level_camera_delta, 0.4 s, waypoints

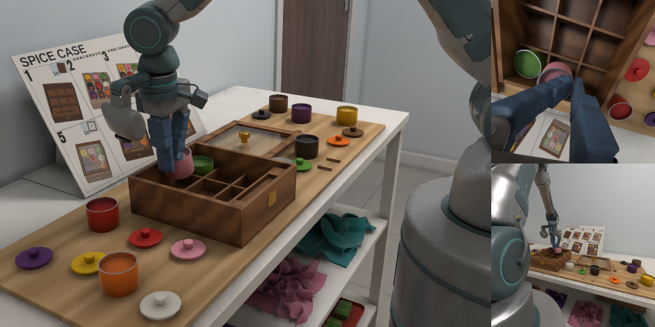R -142 379 852, 3 100 7, -51 7 -86, 5. Base. Camera 1270, 0 41 91, 100 0 0

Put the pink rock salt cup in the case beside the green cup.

R498518496500500500495 B500500500
